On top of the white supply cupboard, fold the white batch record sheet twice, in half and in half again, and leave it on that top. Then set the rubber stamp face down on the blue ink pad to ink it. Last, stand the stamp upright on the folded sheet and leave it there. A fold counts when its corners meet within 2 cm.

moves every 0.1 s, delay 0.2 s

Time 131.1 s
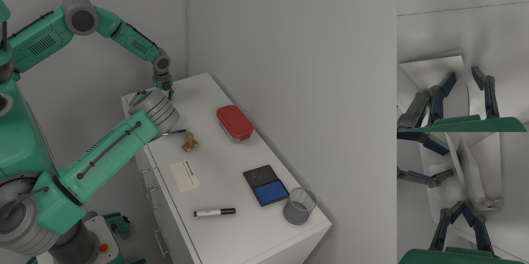C547 R450718481493577563504563423000e472626383 L462718503503600502585497552039e406606473

L499493500
L499495499
hold
hold
hold
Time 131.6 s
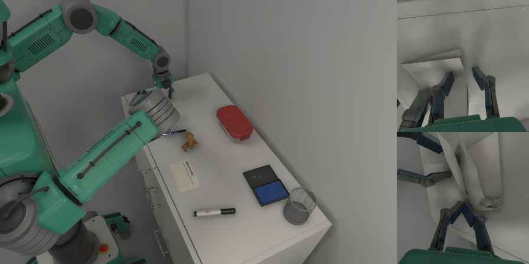C547 R450718481493577563504563423000e472626383 L462716504503600502585497552041e405604473

R498495497
R498486496
R500482496
R501483495
R503485492500498500500
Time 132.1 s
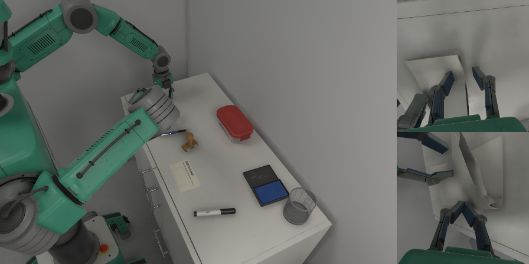C547 R450715481493578563504563422000e472624383 L462716504503600502585497552041e405604473

R505487488500496500500
R508488484500495500500
R509489479500494500500
R512490476500494500500e520498476
R514491476500495500500
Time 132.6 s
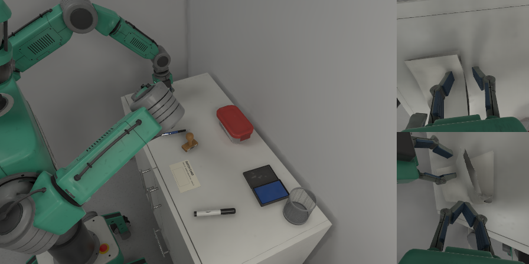C547 R454708475489578562509563423000e475617377 L462716504503600502585497552041e405604472

R508495484
hold
R498499498
R499499499 L499499500
hold
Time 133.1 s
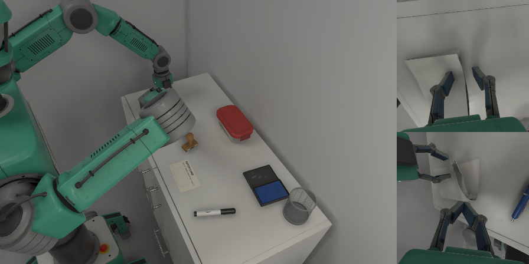C547 R458705468486578561514563423000e481615369 L462716504503600502585497552041e405604472

hold
R496502508500497500500
R493506516500494500500
R493511517500493500500
R494513513501494500500
